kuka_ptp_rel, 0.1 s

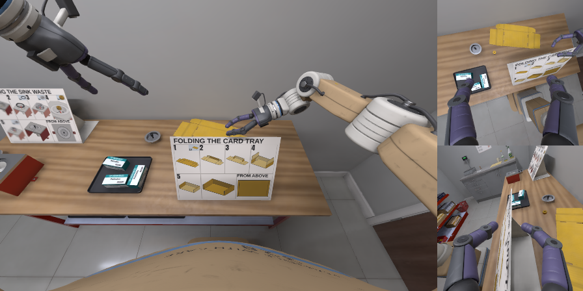R joints 76 15 -77 38 -68 49 129, 480 -40 299, -14 91 -40, 94 0 -33, 41, tips 0 -30 146, 0 28 147. L joints 132 45 -92 111 -84 22 -121, 414 244 495, 38 -22 -90, -23 -96 13, 126, tips 0 75 146, 0 -74 147. Torso joints 681. Base. Head 0 52. Camera 92 1 693, 62 0 -79, 0 -100 0

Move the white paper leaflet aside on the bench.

R: PTP_REL {A1 -1.90, A2 0.29, A3 1.48, A4 1.23, A5 0.33, A6 -1.84, A7 -0.42}
R: GRIP(27.8)
R: SET_thumb({thumb_x 0.0, thumb_y 1.9, thumb_z 0.0})
R: SET_index({index_x 0.0, index_y -1.3, index_z 0.0})
